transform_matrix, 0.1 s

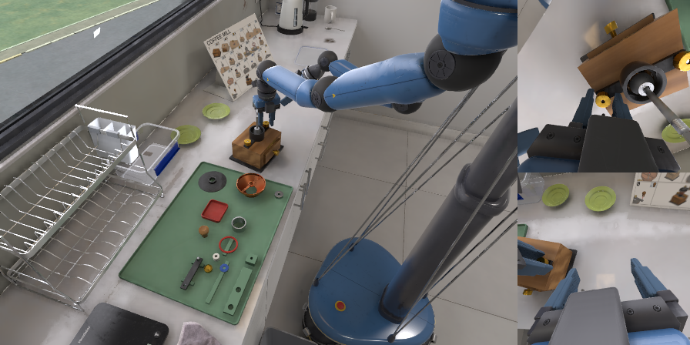R 621 -206 1002, 61 24 -75, 36 -93 0, 94. L 619 -44 962, 0 0 -100, 63 77 0, 36. Base. Camera 91 845 1737, 37 -59 -71, -84 -54 1
right matrix: 0.704 0.357 0.615 0.621 0.268 -0.934 0.235 -0.206 0.658 -0.001 -0.753 1.002; gripper: 0.094
left matrix: -0.773 0.634 0.004 0.619 0.634 0.773 0.000 -0.044 -0.003 0.002 -1.000 0.962; gripper: 0.036
base: 0.000 0.000 0.000

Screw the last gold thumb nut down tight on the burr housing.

right matrix: 0.703 0.357 0.615 0.621 0.268 -0.934 0.235 -0.206 0.658 0.000 -0.753 1.002
left gripper: 0.002
